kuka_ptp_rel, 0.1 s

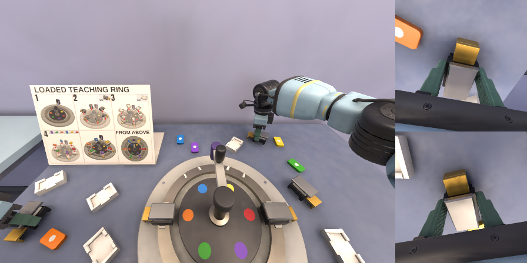R joints 126 22 -112 50 -78 85 -39, 666 -279 32, -6 -12 -99, 90 -43 0, 47. L joints 105 107 -85 132 -97 73 -154, 321 473 31, 14 0 -99, 2 100 0, 47. Torso joints 360. Base. Head 0 41. Camera 215 0 448, 75 0 -66, 0 -100 0

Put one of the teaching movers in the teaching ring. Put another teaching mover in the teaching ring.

R: PTP_REL {A1 0.92, A2 0.43, A3 0.15, A4 1.25, A5 0.21, A6 0.70, A7 1.68}
R: GRIP(38.4)
L: PTP_REL {A1 0.38, A2 -0.12, A3 1.20, A4 0.45, A5 0.65, A6 1.38, A7 1.98}
L: GRIP(38.4)
